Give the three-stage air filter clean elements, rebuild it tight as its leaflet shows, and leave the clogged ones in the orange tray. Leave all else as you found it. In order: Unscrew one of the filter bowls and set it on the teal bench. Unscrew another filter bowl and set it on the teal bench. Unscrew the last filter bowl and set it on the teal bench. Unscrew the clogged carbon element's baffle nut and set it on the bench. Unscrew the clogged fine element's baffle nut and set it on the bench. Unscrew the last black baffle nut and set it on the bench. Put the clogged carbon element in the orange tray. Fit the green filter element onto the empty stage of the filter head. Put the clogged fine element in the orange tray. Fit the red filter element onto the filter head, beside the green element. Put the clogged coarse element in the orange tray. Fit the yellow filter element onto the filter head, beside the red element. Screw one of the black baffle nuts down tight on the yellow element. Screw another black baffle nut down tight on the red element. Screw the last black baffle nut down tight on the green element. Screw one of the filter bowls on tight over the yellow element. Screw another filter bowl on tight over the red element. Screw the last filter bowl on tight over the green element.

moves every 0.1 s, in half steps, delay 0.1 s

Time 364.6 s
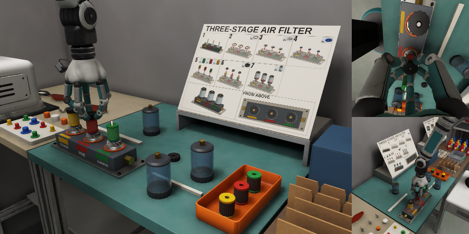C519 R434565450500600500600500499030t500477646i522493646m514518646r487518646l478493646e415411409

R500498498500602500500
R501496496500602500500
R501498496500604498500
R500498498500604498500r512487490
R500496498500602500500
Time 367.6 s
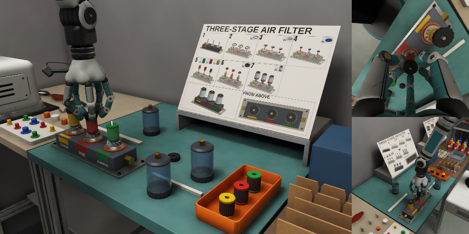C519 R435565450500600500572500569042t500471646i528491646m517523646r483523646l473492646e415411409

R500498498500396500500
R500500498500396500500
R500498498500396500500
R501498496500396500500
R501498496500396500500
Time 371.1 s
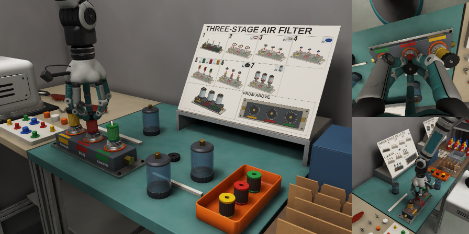C519 R434566450500600499537500593029t500478646i521492646m514518646r487518646l479493646e415411409

R500498498502604500500
R500498498502604500500r510485491
R501498496500602500500
R500498498500602500500
R500498498500604500500
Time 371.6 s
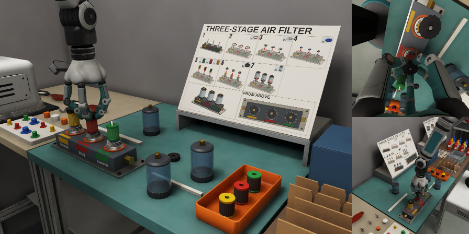C519 R434566450500600500598500521029t500478646i521493646m514518646r487518646l479493646e415412409

R503498497500604500500
R501498496500602500500
R501498496500602500500
R501498496500604500500
R501498496500604500500
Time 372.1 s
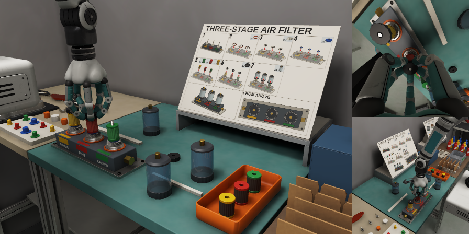C519 R434566450500600500571500430029t500478646i521493646m513518646r487518646l479493646e415412409

R501498496500604498500
R501498496500604498500
R500498498500596500500
R500498498500560500500
Ri483507491r511486491
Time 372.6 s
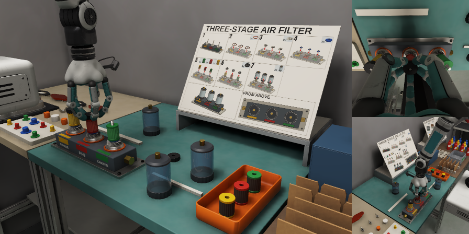C519 R434566450500600500487500401029t500478646i521493646m513518646r486518646l479493646e415412409

hold
hold
R501498496500498500500t500506497i491503496m494493496r506493496l509503496
R501498496500496500500t500499500i499500500m500499500r500499500l501500500
R501498496500494500500i501500500m501500500r500501500l499500500
R501498496500494500500m501500500r500501500
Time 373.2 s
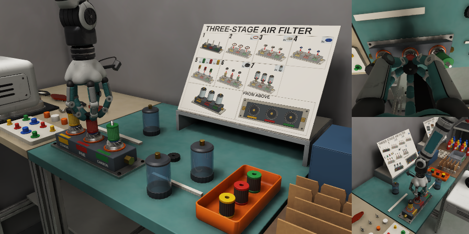C519 R434566450500600500485500401030t500477646i521493646m514519646r486519646l478492646e415412409

R500498498500494500500t500500499i501500499m501501499l500500499
R500498498500486500500t500499499r500501499l499500499
R501500496500450500500t500497500i503499500m502503500r498503500l497500500
R501500496500414500500r498503499l497500500
R500498498500398500500i502499500m501501500r499502500
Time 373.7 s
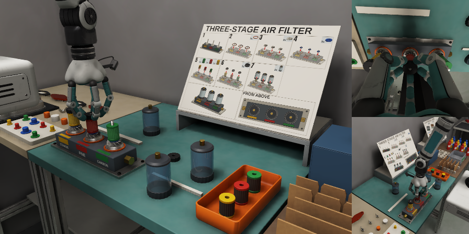C519 R435566450500600500505500400035t500475645i524492646m515520646r485521646l476491646e415412409

R500498498502396500500i501499500
R500498498502396500500t500499500i502499500m500501500
R501498496500396500500r500501500l499500500
R501498496500394500500t500499500
R500498498500394500500m501501500
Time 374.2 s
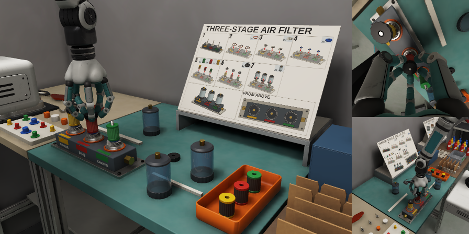C519 R435566450500600500586500449040t500472646i527491646m516522646r483523646l473492646e415411409

R499498498500396500500t500499501m501501501
R499498498500396500500
R501500496500394500500
R501500496500394500500
R501498496500396500500
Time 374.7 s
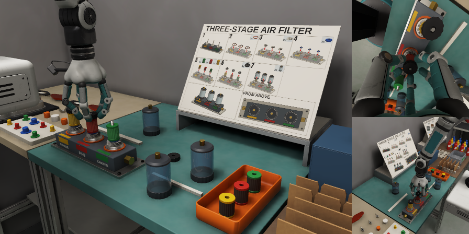C519 R434566450500600500589500545042t500471647i527491646m517524647r483523646l473491646e415411409

R500498498500396500500
R500498498500396500500
R500498498500394500500
R501498496500394500500
R501498496500396500500
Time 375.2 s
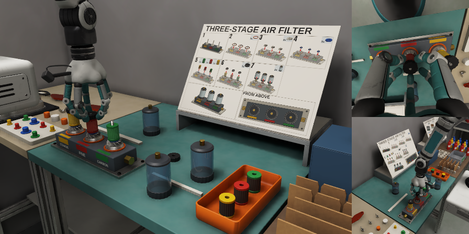C519 R434566450500600500510500599042t500471647i527491646m517524647r483523646l473491646e415411409

R501500496500396500500
R500500498500394500500
R500498498500394500500
R500498498500396500500
R500498498500396500500
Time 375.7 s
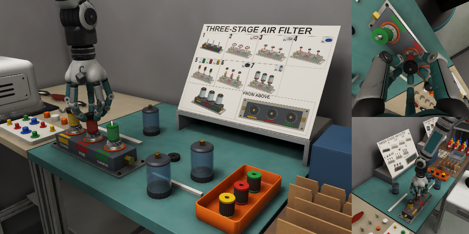C519 R434566450500600500422500562042t500471647i527491646m517524647r483523646l473491646e415412409

R501498496500396500500
R501498496502396500500
R501498496502394500500
R500498498500396500500
R500498498500426500500
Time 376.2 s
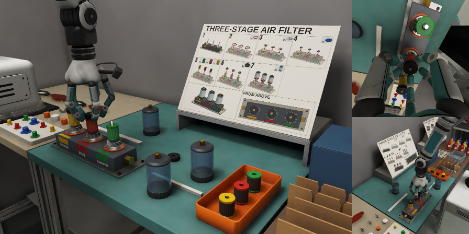C519 R435566450500600500405500468042t500471647i527491646m517524647r483523646l473491646e415411409

R500500498500470500500
hold
R501498496
Rt500501500m499499500
R501498496502502500500t500505500i497502501m497496500r502497501l503501501
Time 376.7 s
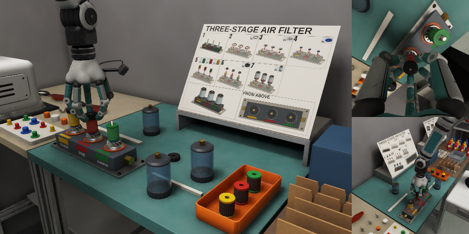C519 R435566450500600499421499439042t500471647i527491646m517524647r483523646l473491646e415412410

R499498498500506500500t500505500i494503501m497495500r504494501l504501501
R500498498500508500500t500506500i496502500m497495500r503496500l505501500
R500500498500510500500t500505500i494502500m497495500r503495500l506502500
R501500496500520500500t500502499i496501498m497497498r502496498l503501498
R501500496500532500500t500506496i490503495m493491494r507490494l510503495
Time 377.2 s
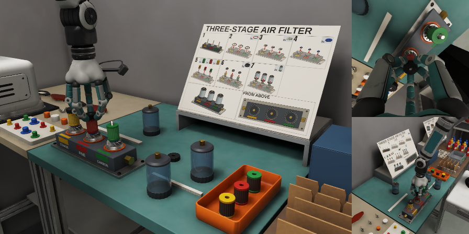C519 R434566450500600500417500444032t500477647i523493647m515520648r486520648l477493647e415412409

R501500496500556500500t500511493i484505491m489486490r511485490l516505491
R500498498500584500500t500513493i482506490m489485490r512484489l518506490
R500498498500598498500
R500498498500602498500
R500496498500602500500i483506491r511484490
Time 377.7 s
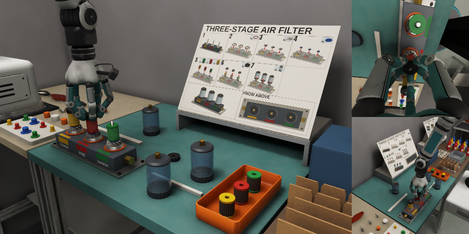C519 R434566450500600499400500502029t500477646i521493646m514518646r487519646l478493646e415412410

R500496498502602500500
R500498498500602500500
R500498498500602500500
R500496498500602500500
R501496496500602500500
